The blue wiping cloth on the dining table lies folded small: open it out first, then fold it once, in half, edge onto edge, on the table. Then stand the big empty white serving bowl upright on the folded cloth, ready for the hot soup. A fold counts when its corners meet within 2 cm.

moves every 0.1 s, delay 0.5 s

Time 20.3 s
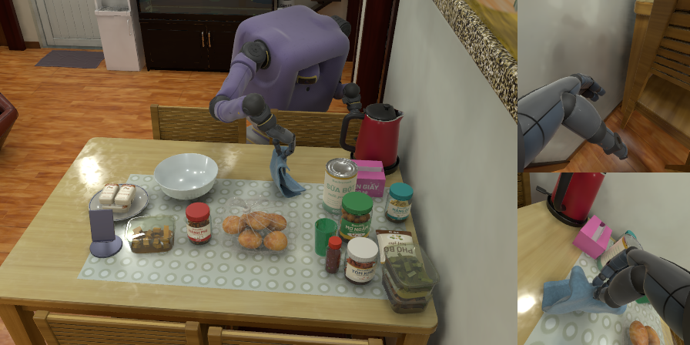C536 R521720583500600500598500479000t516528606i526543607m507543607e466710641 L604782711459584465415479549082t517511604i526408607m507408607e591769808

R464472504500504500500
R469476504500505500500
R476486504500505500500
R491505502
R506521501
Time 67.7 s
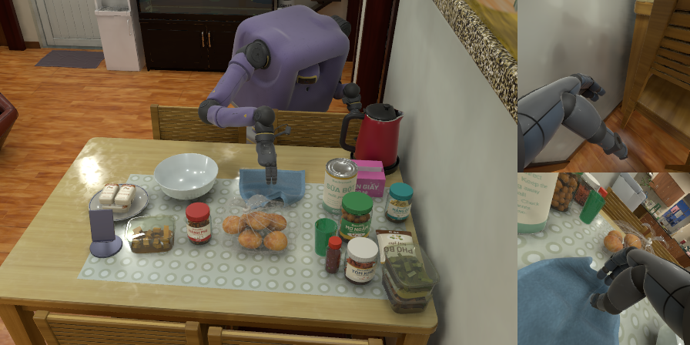C536 R511738579503600496501496400026t517519605i526561606m507561606e453717650 L604782711459584465415479549082t517511604i526408607m507408607e591769809

R501499515
hold
hold
R498499501t500498500i500502500m500502500
R491503502t500497500i500503500m500503500e489489504
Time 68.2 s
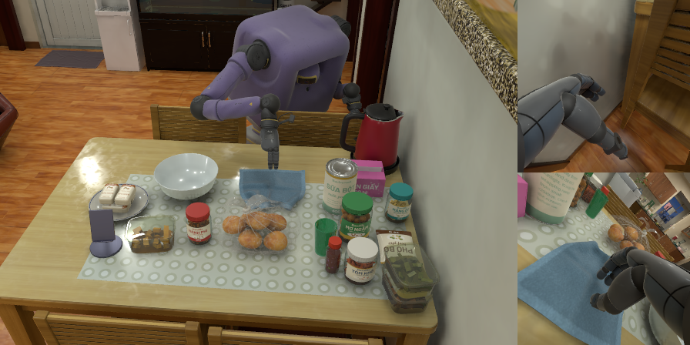C536 R513739599500600495496495400026t517519605i526561606m507561606e447716654 L604782711459584465415479549082t517511604i526408607m507408607e591769809

R482506503501500500500e478473508
R478507504502499500500e476465510
R481506504502499499500e484486511
R483506504502499499500e492516513
R482507503502499500500e492527516
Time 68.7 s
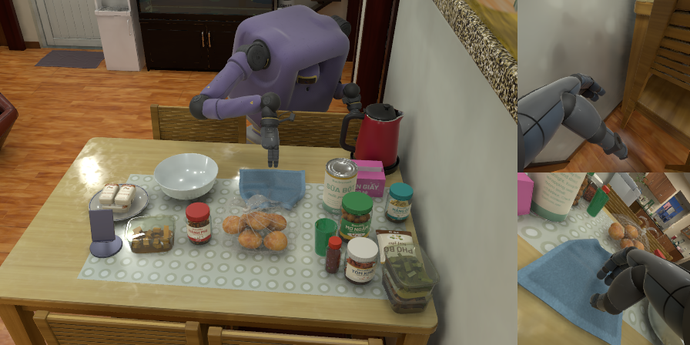C536 R512740600500600495496495400029t517518605i526563606m507563606e444714655 L604782711459584465415479549082t517511604i526408607m507408607e591769808

R481507503
R483510504501499501500
R485513504
R489515502
R494514502500500500500
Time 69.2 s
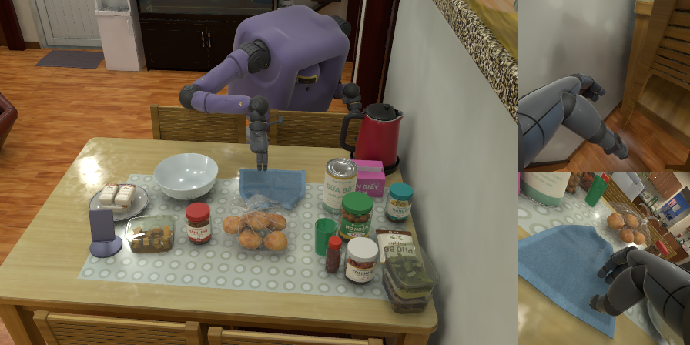C536 R502744602501600499498499400032t517516605i526564606m507564606e436712662 L604782711459584465415479549082t517511604i526408607m507408607e591769809

R498509502
hold
hold
hold
R499498501e498493498
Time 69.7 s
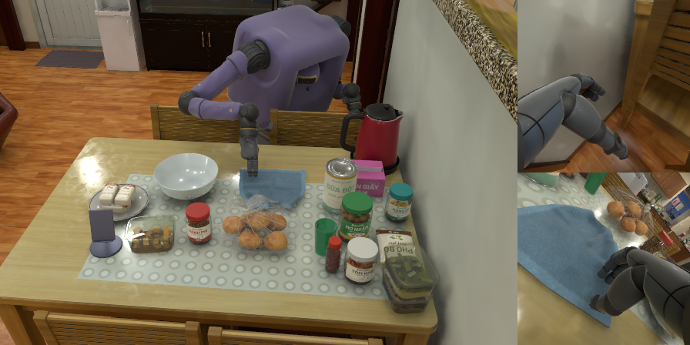C536 R495752603500600500499500400032t517516605i526564606m507564606e433720669 L604782711459584465415479549082t517511604i526408607m507408607e591769808

Re495482496
R499498501e494475494
Re495475494
R499498501e497477494
Re498480495
Re499481495
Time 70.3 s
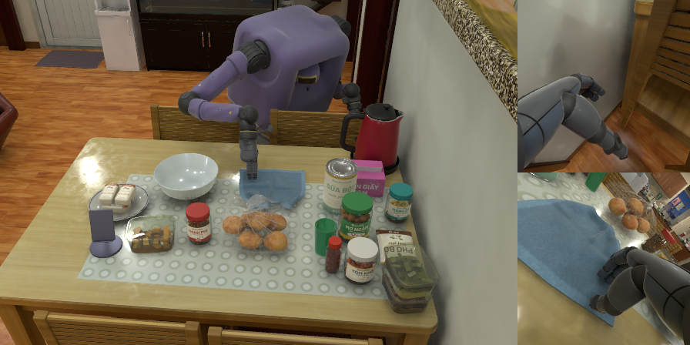C536 R495753603500600500499500400032t517516605i526564606m507564606e432717669 L604782711459584465415479549082t517511604i526408607m507408607e591768809

Re500483495
R500498501e499484496
Re500486496
R500497501
Re500490497
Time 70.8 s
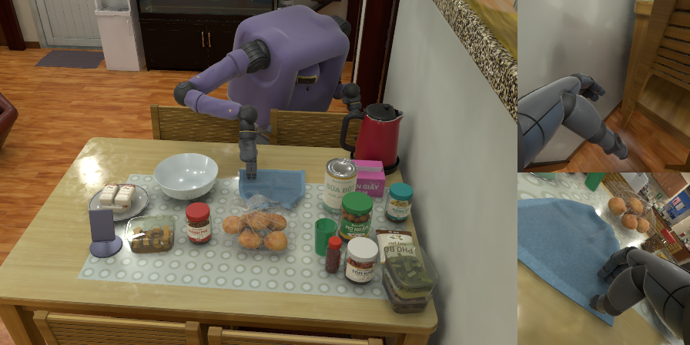C536 R495753602500600500499500400032t517516605i526564606m507564606e430706667 L604782711459584465415479549082t517511604i526408607m507408607e591768809

hold
Re501490496
R499498501
Re501492496
hold
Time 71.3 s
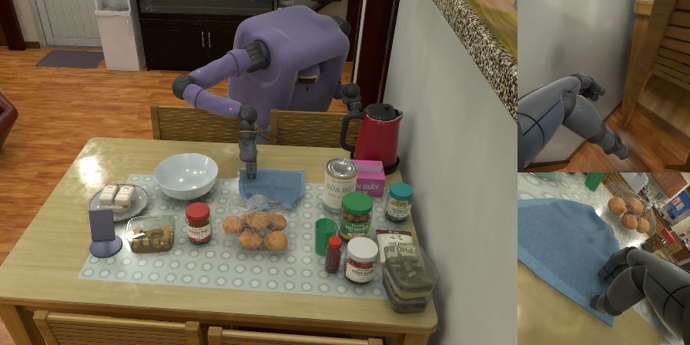C536 R495752602500600500499500400032t517516605i526564606m507564606e430700665 L604782711459584465415479549082t517511604i526408607m507408607e591769808

hold
hold
hold
hold
R500499501
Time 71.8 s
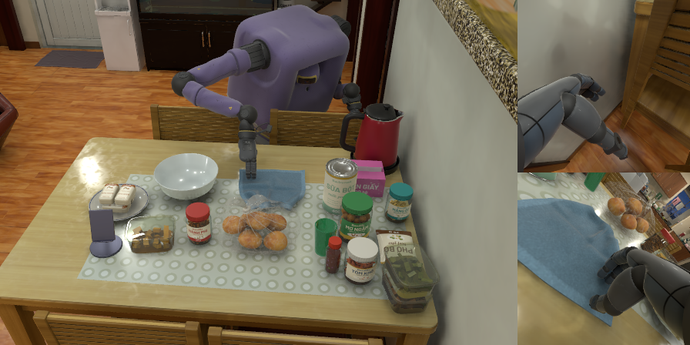C536 R495752603500600501499501400032t517516605i526564606m507564606e430697665 L604782711459584465415479549082t517511604i526408607m507408607e591768809

R500500501
R500500501
R499500502
R496500506
R493501511
R491501513
R491500513
